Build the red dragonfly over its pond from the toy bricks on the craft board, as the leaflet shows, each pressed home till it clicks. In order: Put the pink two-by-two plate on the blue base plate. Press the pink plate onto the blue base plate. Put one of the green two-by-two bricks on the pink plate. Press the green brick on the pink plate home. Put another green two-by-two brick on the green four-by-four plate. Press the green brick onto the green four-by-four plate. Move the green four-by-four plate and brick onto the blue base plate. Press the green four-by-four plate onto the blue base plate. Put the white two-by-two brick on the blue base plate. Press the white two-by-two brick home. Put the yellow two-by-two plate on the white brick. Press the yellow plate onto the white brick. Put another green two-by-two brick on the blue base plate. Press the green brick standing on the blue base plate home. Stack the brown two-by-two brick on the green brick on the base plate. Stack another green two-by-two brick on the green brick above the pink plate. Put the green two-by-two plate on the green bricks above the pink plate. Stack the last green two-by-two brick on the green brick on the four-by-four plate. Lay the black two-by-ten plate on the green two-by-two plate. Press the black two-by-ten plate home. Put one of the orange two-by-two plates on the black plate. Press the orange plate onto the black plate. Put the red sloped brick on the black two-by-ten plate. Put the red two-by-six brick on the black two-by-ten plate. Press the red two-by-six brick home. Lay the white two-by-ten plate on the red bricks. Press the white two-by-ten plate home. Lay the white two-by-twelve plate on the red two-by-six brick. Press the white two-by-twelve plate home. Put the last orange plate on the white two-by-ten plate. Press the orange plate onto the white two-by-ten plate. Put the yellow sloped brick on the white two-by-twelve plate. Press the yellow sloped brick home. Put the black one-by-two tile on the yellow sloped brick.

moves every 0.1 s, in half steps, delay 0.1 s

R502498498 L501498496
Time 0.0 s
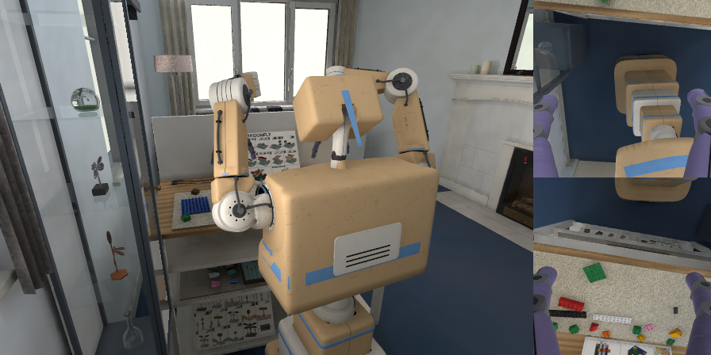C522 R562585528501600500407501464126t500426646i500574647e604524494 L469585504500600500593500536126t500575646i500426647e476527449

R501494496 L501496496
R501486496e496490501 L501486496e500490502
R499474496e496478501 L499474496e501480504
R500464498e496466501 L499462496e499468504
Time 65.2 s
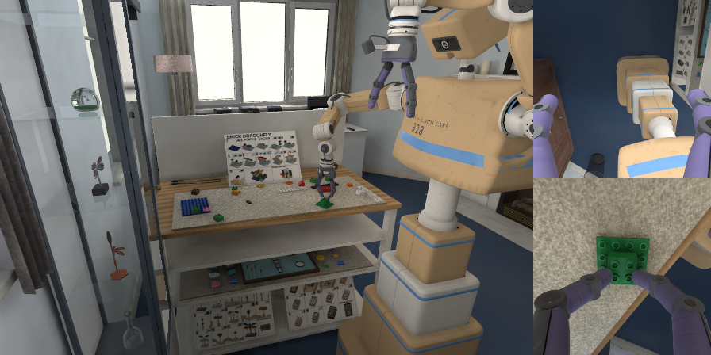C522 R567650575501600501568500427017t500483646i500517647e587553613 L572530426496600499477501597126t500575646i500426647e629475426

Rt500505500i500494500
Rt500505498i500492497
Rt500502500i500497500
Ri500499500
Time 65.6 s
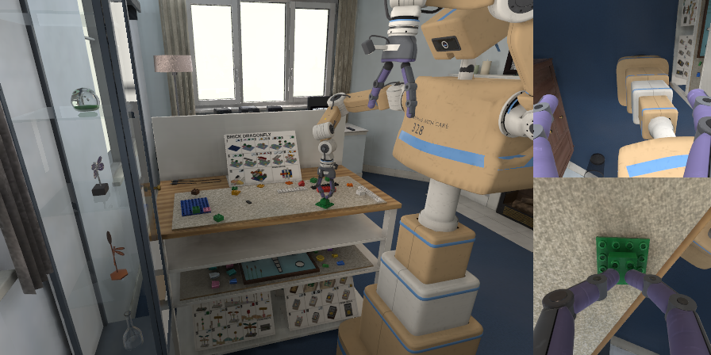C522 R567650575501600501568500427003t500490645i500509646e587553613 L572530426496600499477501597126t500575646i500426647e629475426

Ri500501501
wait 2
R503496495500500502500
R503496493501500504500
R503500495
R502506498
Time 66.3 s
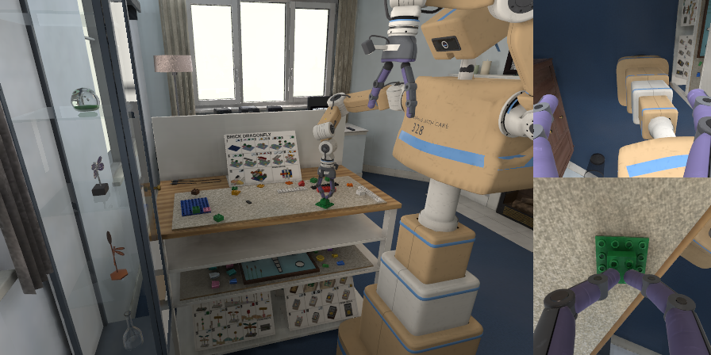C522 R567650574499600501568501427003t500490646i500509647e586553613 L572530426496600499477501597126t500575646i500426647e629475426

R502508498
R504510499
R504512501
R502514502
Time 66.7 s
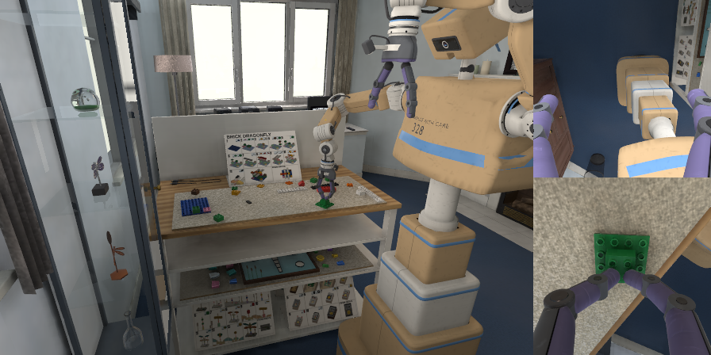C522 R567651574499600501568502427003t500490646i500510646e586554613 L572530425496600499477500597126t500575646i500426647e629475426

hold
R502508500
R502496500
R502484500
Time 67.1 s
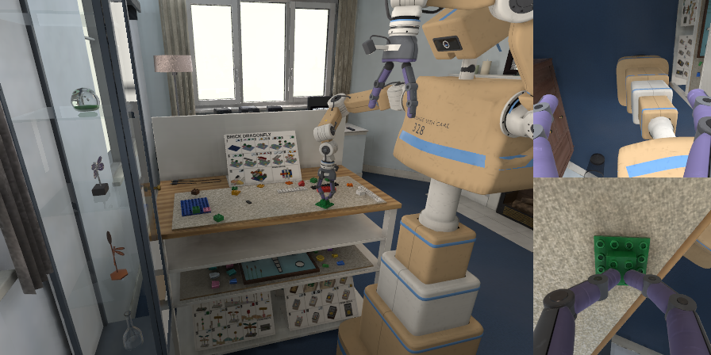C522 R567651574499600501568502427003t500490646i500510646e586554613 L572530425496600499477500597126t500575646i500426647e629475426

R502480500
R504480497
hold
hold
